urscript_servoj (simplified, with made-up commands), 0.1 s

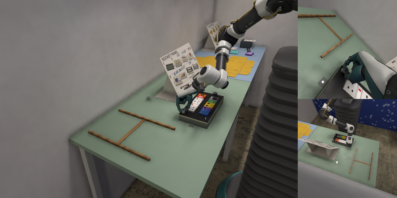R joints -44 44 115 -6 -73 107, 197 -480 66, 0 0 -100, 27 -96 0, 5, tips 5 33 124, 25 60 126, 7 44 69, -10 41 63, -21 41 56. Torso joints 454. Base. Camera 963 -96 599, -69 -54 -48, -60 80 -4
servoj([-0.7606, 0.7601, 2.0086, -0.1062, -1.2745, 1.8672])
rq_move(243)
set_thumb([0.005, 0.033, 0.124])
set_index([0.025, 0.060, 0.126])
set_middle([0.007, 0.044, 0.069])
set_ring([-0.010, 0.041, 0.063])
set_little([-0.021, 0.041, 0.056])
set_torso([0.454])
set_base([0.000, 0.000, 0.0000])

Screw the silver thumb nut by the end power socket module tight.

servoj([-0.7593, 0.7575, 2.0081, -0.1065, -1.2756, 1.8651])
rq_move(255)
set_thumb([0.018, 0.045, 0.120])
set_index([0.019, 0.047, 0.120])
set_middle([0.007, 0.044, 0.068])
set_base([0.000, 0.000, -0.0002])
